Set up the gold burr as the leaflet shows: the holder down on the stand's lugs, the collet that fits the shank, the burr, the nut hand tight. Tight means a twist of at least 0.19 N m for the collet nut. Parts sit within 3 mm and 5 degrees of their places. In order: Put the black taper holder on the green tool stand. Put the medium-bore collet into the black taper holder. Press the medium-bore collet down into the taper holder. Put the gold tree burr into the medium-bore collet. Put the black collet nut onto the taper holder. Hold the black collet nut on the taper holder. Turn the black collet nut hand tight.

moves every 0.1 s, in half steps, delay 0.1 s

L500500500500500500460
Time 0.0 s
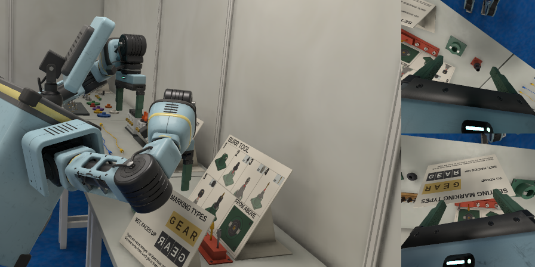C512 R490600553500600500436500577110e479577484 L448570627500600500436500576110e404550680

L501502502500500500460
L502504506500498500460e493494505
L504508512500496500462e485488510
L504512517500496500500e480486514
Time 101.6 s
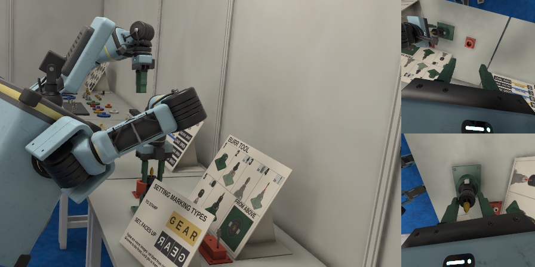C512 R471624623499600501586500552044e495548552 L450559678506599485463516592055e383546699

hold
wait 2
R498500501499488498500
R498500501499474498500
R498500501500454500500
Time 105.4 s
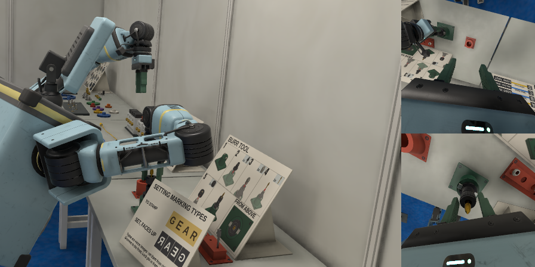C512 R471624623500600500590500457044e504571553 L450559678506599485463516592055e383546699

hold
R500500500500500500494
hold
R500500500500500500494
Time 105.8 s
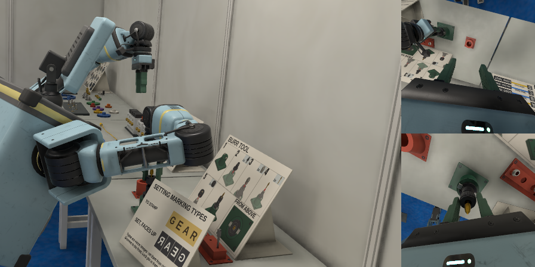C512 R471624623500600500590500457038e504571553 L450559678506599485463516592055e383546699

hold
R500500500500500500494
hold
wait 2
R500500500500512500500
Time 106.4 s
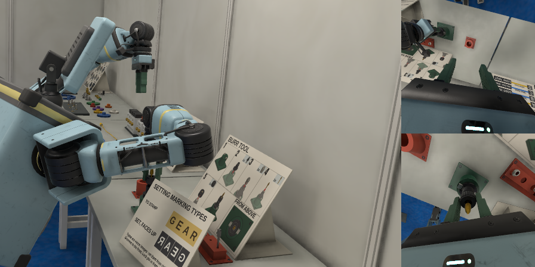C512 R471624623500600500590500457035e504571554 L450559678506599485463516592055e382546699

R500500500500528500500
R500500500500544500500
R500500500500560500500e499494498
R500500500500576500500
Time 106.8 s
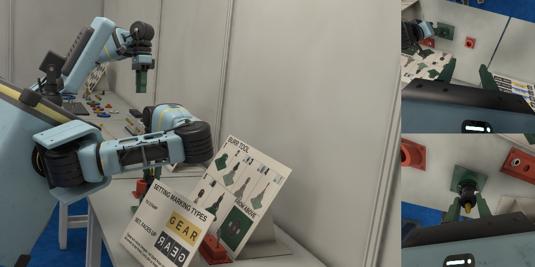C512 R470624623500600500576500435035e503570553 L450559678506599485463516592055e383546699

R500500500500588500500e498488497
R500500500500594500500
R500500500500594500500e498488497
R500500500500594500500
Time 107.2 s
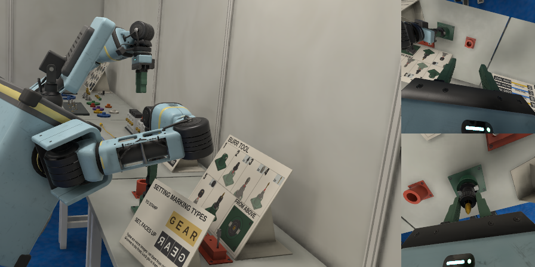C512 R470624623500600500520500402035e503567553 L450559678506599485463516592055e383546699

R500500500500596500500e498488497
R500500500500596500500
R500500500500594500500
R500500500500594500500e496488498
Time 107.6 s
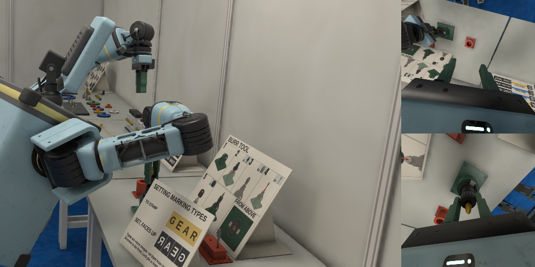C512 R470624623500600500449500414035e502564553 L450559678506599485463516592055e382545699

R500500500500594500500
R500500500500594500500
R500500500500594500500e496486498
R500500500500594500500
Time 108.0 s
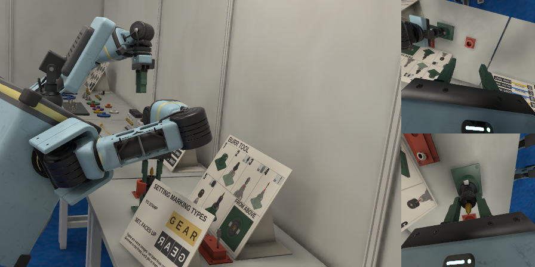C512 R470624623500600500405500468035e500560553 L450559678506599485463516592055e382546699

R500500500500596500500
R500500500500594500500e494486499
R500500500500594500500
R500500500500594500500
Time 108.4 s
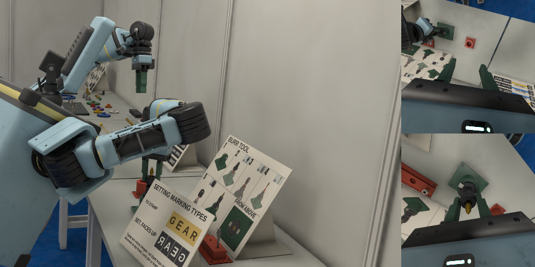C512 R470624623500600500408500539035e499557553 L450559678506599485463516592055e382546699

R501500502500594500500e492480499
R501500502500596500500
R501500502500596500500e502502499
R500500500500594500500e507510495
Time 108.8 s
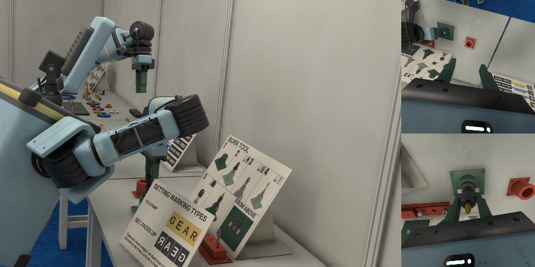C512 R470624623500600500457500590035e497553553 L450559678506599485463516592055e382546699

R502500499500592500500
R500500500500582500500e499496498
R500500500500570500500e506512498
R502500499500552500500
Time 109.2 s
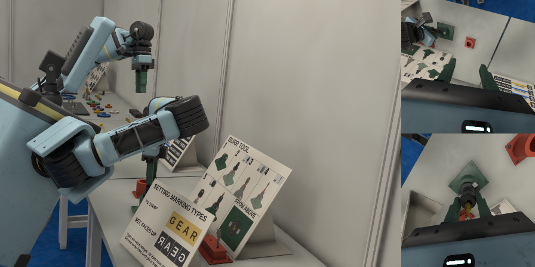C512 R471624623500600500521500598035e497553553 L450559678506599485463516592055e382545699

R502500499500534500500
R500500500500516500500
hold
hold
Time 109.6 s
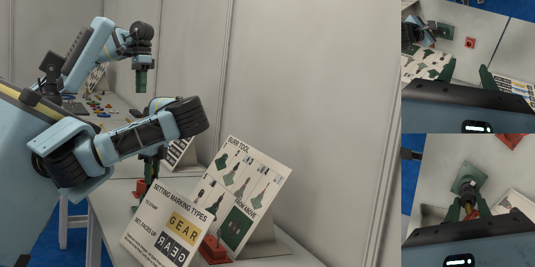C512 R471624623500600500542500591035e497553553 L450559678506599485463516592055e382546699

R502500499500500500514
R502500499500500500509
hold
hold
hold
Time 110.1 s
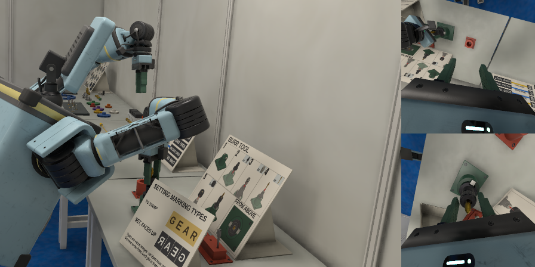C512 R471624623500600500542500591044e497553552 L450559678506599485463516592055e382546699

hold
R500500500500488500500
R500500500500474500500
R500500500500456500500e506512501
R500502500500440500500
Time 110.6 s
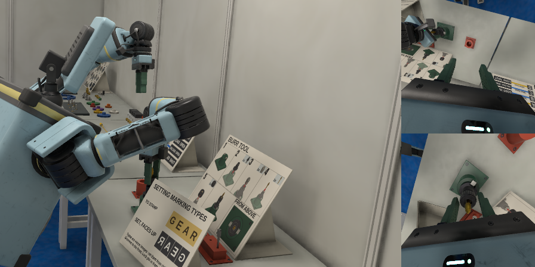C512 R471624623500600500533500594044e498554552 L450559678506599485463516592055e382546699

R500502500500424500500
R500500500500412500500e508520501
R500500500500406500500
R500500500500406500500e508522501
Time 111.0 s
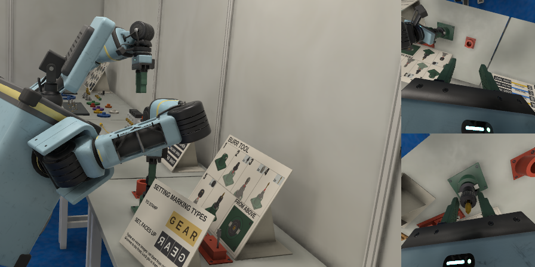C512 R471624623500600500478500597044e499557553 L450559678506599485463516592055e382546699

R500500500500406500500
R500500500500406500500
R500500500502406499500e504514502
R500500500502406499500
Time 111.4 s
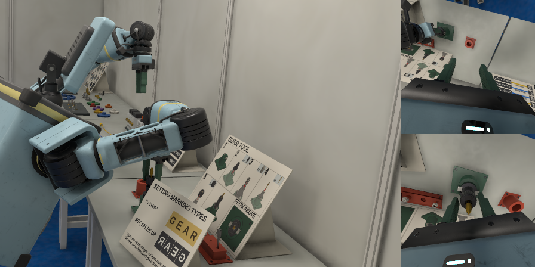C512 R471624623500600500419500558044e501561553 L450559678506599485463516592055e382546699

R500502500500404500500e507520500
R498500501500406500500
R500500500499406498500e503514505
R500500500499406498500
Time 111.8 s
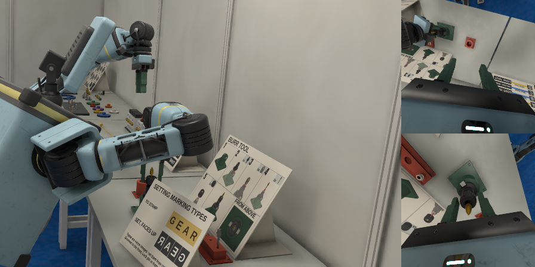C512 R470624623500600500401500490044e502565553 L450559678506599485463516592055e382546699

R500502500500406500500e506518501
R500500500500406500500
R500500500500406500500e502512503
R500500500500406500500
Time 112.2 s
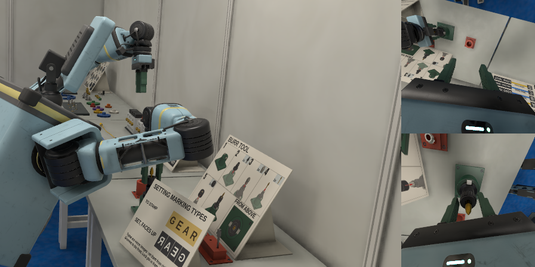C512 R470624623500600500432500427044e503568553 L450559678506599485463516592055e382545699

R502500499500406500500e504518499
R500500500500406500500
R500502500500406500500
R500500500500404500500e502512503
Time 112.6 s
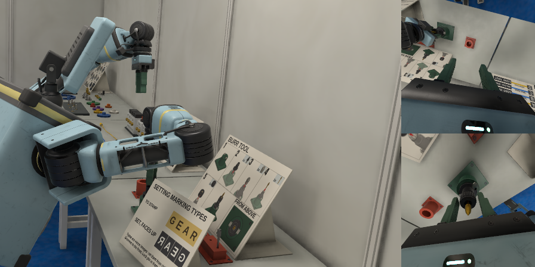C512 R470624623500600500498500400044e504571553 L450559678506599485463516592055e383546699

R500500500500404500500
R500500500502408499500
R500502500502418499500
R500500500500432500500e499494498
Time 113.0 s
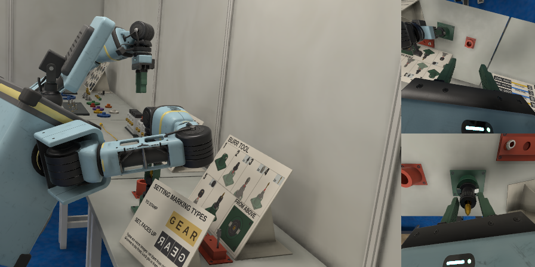C512 R471624623500600500564500423044e504573554 L450559678506599485463516592055e382545699

R500500500500450500500
R500500500500466500500
R500500500500482500500
hold
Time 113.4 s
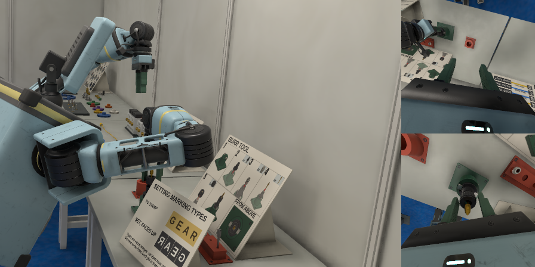C512 R471625623500600500589500455044e504572553 L450559678506599485463516592055e382546699

hold
R500500500500502500494
hold
R500500500500500500494
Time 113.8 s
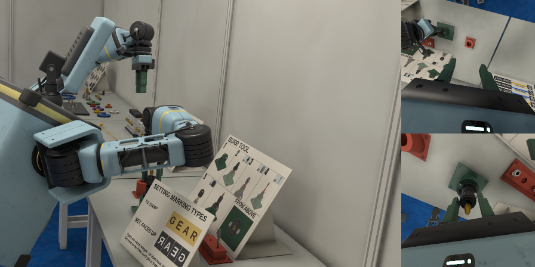C512 R471625623500600500590500457038e504572553 L450559678506599485463516592055e383546699

hold
R500500500500500500494
hold
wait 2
R500500500500512500500
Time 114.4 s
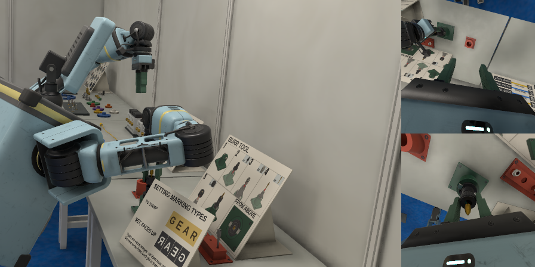C512 R470625623500600500590500457035e504572554 L450559678506599485463516592055e382546699

R500500500500526500500
R500500500500544500500
R500500500500562500500e500496497
R500500500500578500500
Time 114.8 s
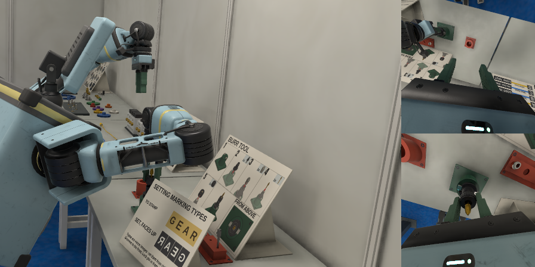C512 R470625623500600500580500440035e503570554 L450559678506599485463516592055e383546699

R500500500501588502500e498490497
R500500500501592502500
R500500500500594500500e497490500
R500500500500594500500
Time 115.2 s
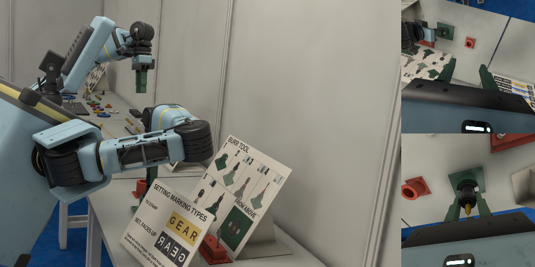C512 R470625623500600500528500404035e503568553 L450559678506599485463516592055e382546699

R500500500500594500500
R500500500500594500500e497490500
R502500499500596500500
R502500499500596500500
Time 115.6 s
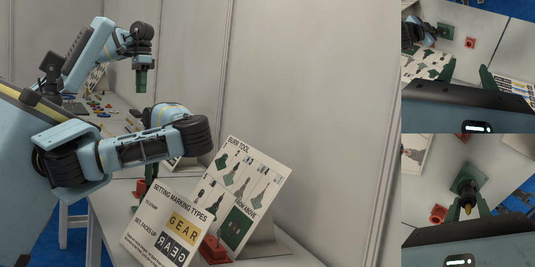C512 R470625623500600500458500409035e502566553 L450559678506599485463516592055e382546699

R501500502500594500500e496486501
R501500502500594500500
R501500502500594500500
R500500500500594500500e496488498
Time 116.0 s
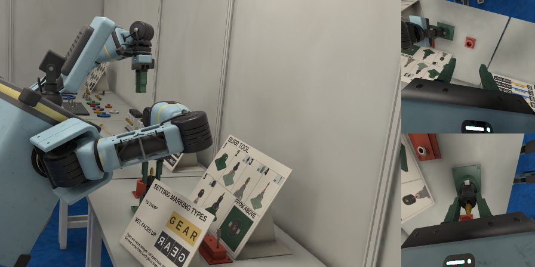C512 R470625623500600500408500460035e501562553 L450559678506599485463516592055e382545699

R500500500500594500500
R500500500500594500500
R500500500500594500500e495484496
R500500500500596500500
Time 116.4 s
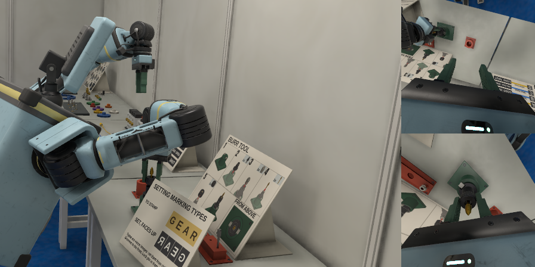C512 R470625623500600500405500530035e500558553 L450559678506599485463516592055e382546699

R500500500500596500500
R500500500500594500500e493482497
R500500500500594500500
R500500500500594500500e499496498
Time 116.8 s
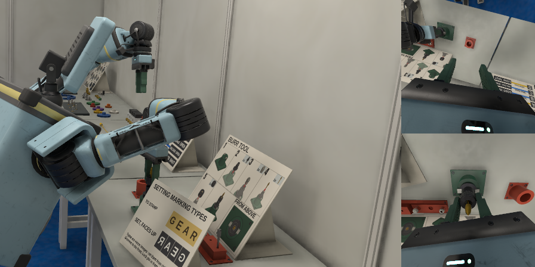C512 R471625623500600500449500586035e498555553 L450559678506599485463516592055e382546699

R500500500500592500500e505508497
R500500500500582500500
R500500500500570500500
R500500500500552500500
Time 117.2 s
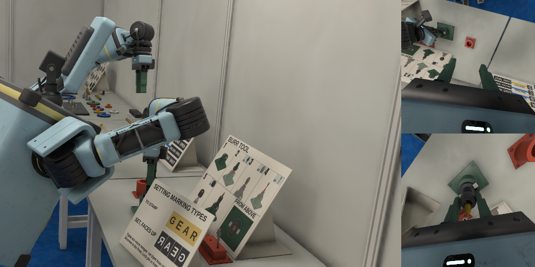C512 R471625623500600500515500599035e497554553 L450559678506599485463516592055e382546699

R500500500500534500500e499496498
R500500500500516500500
hold
hold
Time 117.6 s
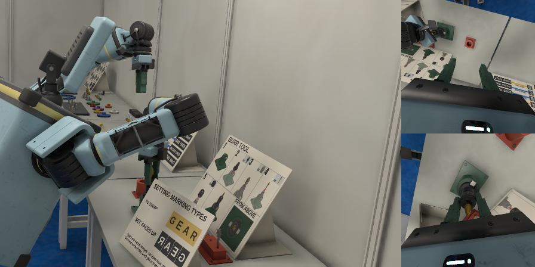C512 R471625623500600500541500591035e497552553 L450559678506599485463516592055e382545699

R500500500500500500515
R500500500500500500509
hold
hold
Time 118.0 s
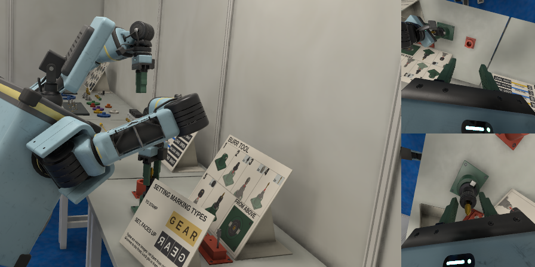C512 R471625623500600500542500591044e497552553 L450559678506599485463516592055e382546699

hold
hold
R500500500500488500500
R500500500500474500500
R501500502500456500500
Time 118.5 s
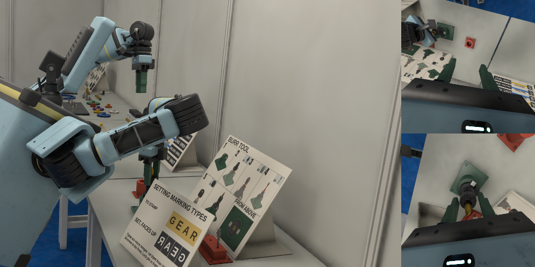C512 R471625623500600500536500593044e497552553 L450559678506599485463516592055e382546699

R501500502500440500500e509516499
R500500500500424500500
R500500500500412500500
R500500500500406500500e509520499
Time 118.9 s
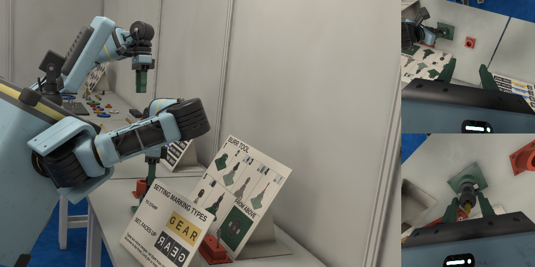C512 R471625624500600500486500599044e498555553 L450559678506599485463516592055e382545699

R500500500500406500500
R500500500500406500500e509520499
R499500498500406500500
R499500498500406500500e508518497
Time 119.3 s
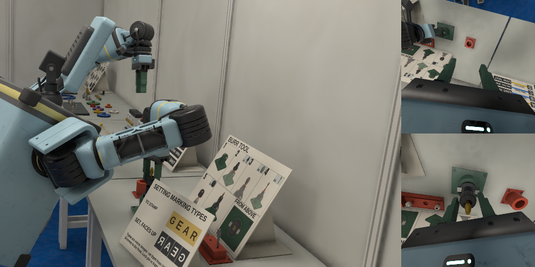C512 R470625624500600500424500565044e500559553 L450559678506599485463516592055e382545699

R500500500500406500500
R501502502500406500500e506516501
R500500500500404500500
R500500500500404500500e507520500
